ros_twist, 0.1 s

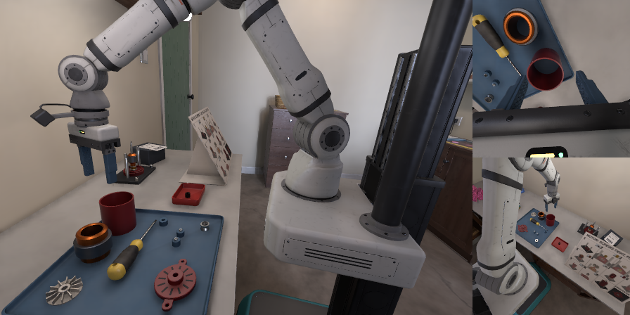R 572 207 943, 0 -1 -100, 98 -22 0, 73. Base. Camera 156 613 1164, 19 -93 -31, -97 -22 6

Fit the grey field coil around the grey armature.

twist: {linear: {x: -0.076, y: 0.161, z: -0.018}, angular: {x: 0.00, y: 0.00, z: 0.00}}
gripper: {position: 0.073}
cmd_vel: {linear: {x: 0.000, y: 0.000}, angular: {z: 0.00}}
